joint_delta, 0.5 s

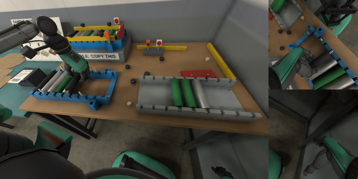R joints -50 12 11 127 19 -31 -3, 225 -289 603, 0 0 -100, 100 0 0, 96, tips 15 -12 123, 21 106 124, 4 106 125, -13 107 122, -28 104 102. L joints 100 101 -83 119 96 -92 -58, 340 450 930, -11 53 -84, -20 82 54, 25, tips 16 -29 124, 21 -70 125, 4 -70 125, -13 -68 122, -28 -67 109. Torso joints 199. Base. Head 24 42. Camera 152 34 1240, 55 30 -78, 40 -91 -7

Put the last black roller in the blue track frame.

Rt500500500i500500500m500500500r500500500 L489503490501492519497485t500470488i499518495m500508497r501504499l500500500 E499500
